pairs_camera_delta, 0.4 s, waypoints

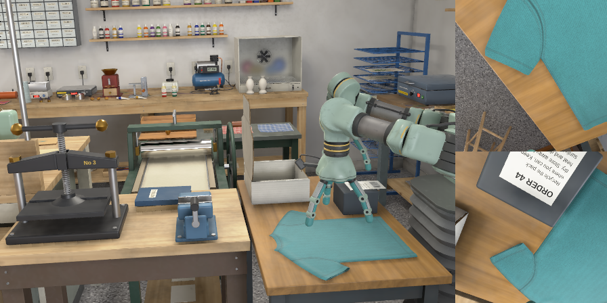R 354 37 1542, 3 96 28, 6 27 -96, 142, tips 0 -82 147, 71 41 147, -71 41 147. L 261 149 1207, 3 96 28, -6 -27 96, 142, tips 0 82 147, 71 -41 147, -71 -41 147. Base. Camera 622, -3 -96 -27

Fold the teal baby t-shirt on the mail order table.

R: position x=+1 y=-1 z=+4 rotation rx=-0.2 ry=+0.0 rz=+0.1 | L: position x=+1 y=-3 z=+3 rotation rx=-0.2 ry=+0.0 rz=+0.1 | base forward=+12 left=+26 turn_left=+0.6
